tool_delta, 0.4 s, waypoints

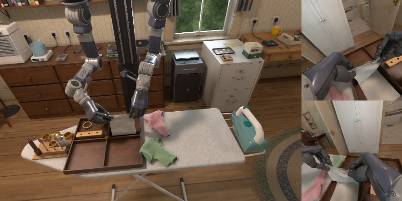R -233 626 637, 76 64 6, 11 -5 -99, 0, tips 14 41 125, 23 52 126, 3 51 126, -13 47 122, -28 49 109. L -124 625 646, -34 94 -3, -3 2 100, 0, tips 16 -39 124, 21 -53 126, 3 -51 126, -12 -47 122, -27 -49 109. Base. Camera 1649, -3 64 77, 100 5 0

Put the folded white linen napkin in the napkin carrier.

R472535518503497504500t503520492i498488495m501495497r500500500l500500500 L490463529496499499501t501483493i499512495m501506497r500500500l500499500
